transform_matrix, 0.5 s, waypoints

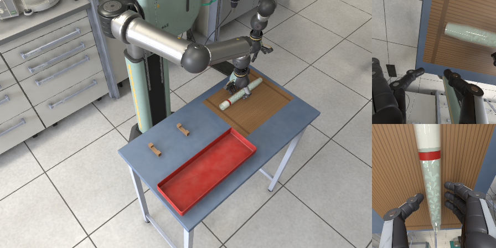R 394 176 30, -1 16 -99, -100 -1 0, 42, tips 0 -31 144, 23 29 146, 0 29 146, -23 29 146. L 305 344 67, 0 0 -100, 15 -99 0, 39, tips 0 29 145, 23 -103 129, 0 -27 147, -23 -102 129. Base. Camera 987 -681 1112, -46 40 -80, 65 76 0
right matrix: 0.014 -1.000 -0.007 0.394 -0.988 -0.015 0.155 0.176 -0.155 0.004 -0.988 0.030; gripper: 0.042; thumb: 0.000 -0.031 0.144; index: 0.023 0.029 0.146; middle: 0.000 0.029 0.146; ring: -0.023 0.029 0.146
left matrix: 0.989 0.148 0.002 0.305 0.148 -0.989 -0.003 0.344 0.001 0.003 -1.000 0.067; gripper: 0.039; thumb: 0.000 0.029 0.145; index: 0.023 -0.103 0.129; middle: 0.000 -0.027 0.147; ring: -0.023 -0.102 0.129
base: 0.000 0.000 0.000

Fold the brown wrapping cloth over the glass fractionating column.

right matrix: 0.014 -1.000 -0.007 0.383 -0.988 -0.015 0.155 0.177 -0.155 0.004 -0.988 0.069; gripper: 0.043
left matrix: 0.989 0.148 0.002 0.305 0.148 -0.989 -0.002 0.344 0.002 0.002 -1.000 0.067; thumb: 0.000 0.030 0.145; middle: 0.000 -0.028 0.147
